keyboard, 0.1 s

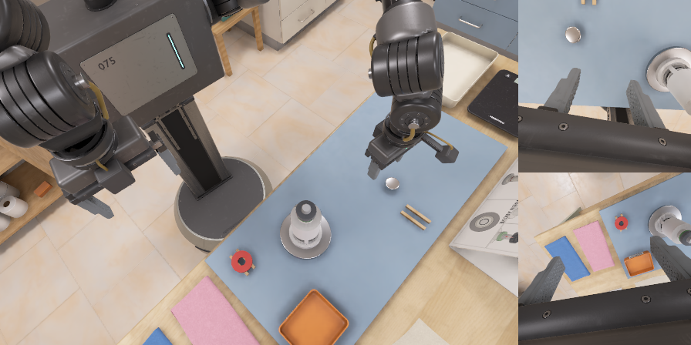R -238 412 196, 0 100 0, 82 0 57, 110. L 200 619 320, 0 100 0, -82 0 -57, 60. Base. Camera 840, -11 88 45, 99 12 0

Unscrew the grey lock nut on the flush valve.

L> a16 r11 s8
